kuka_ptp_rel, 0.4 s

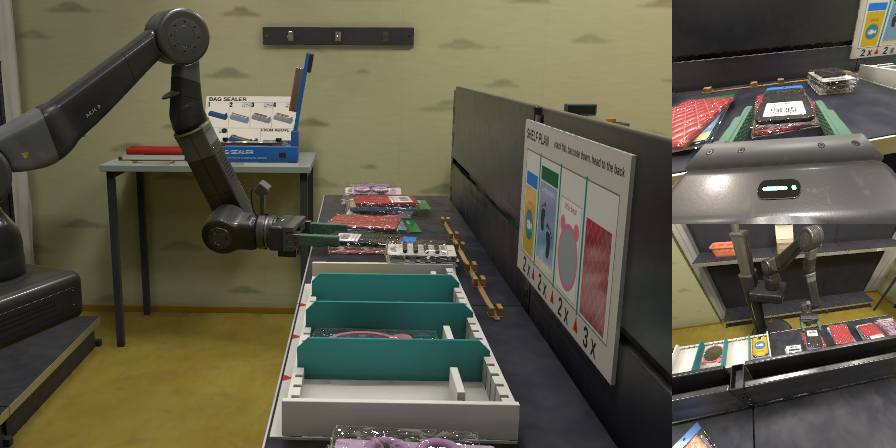R joints 36 64 91 43 -71 163, 434 -514 19, 24 -97 0, -97 -24 0, 88. Torso joints 479. Base. Camera -819 -1061 342, 89 39 -22, 40 -92 0

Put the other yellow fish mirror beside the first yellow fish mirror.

PTP_REL {A1 0.15, A2 -2.58, A3 0.62, A4 0.33, A5 1.50, A6 -1.37}
GRIP(82.4)
